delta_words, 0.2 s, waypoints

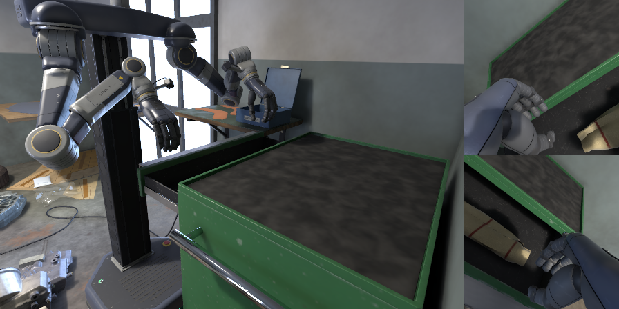R -186 242 731, 4 100 1, 75 -3 -66, 32, tips 15 23 124, 21 70 125, 4 70 126, -13 71 122, -27 73 109. L 101 185 888, -1 100 -6, -75 4 66, 32, tips 15 -23 124, 21 -70 125, 4 -70 125, -13 -71 122, -27 -73 109. Base. Camera 1233, 1 34 94, 100 -3 0

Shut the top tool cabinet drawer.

R left 12 away 11 tipleft 1 open 1t500499500m500500500r500500500l500500500 L right 4 up 8 near 3 tipaway 0 open 1t499501500m500499500l500500500 B500500500
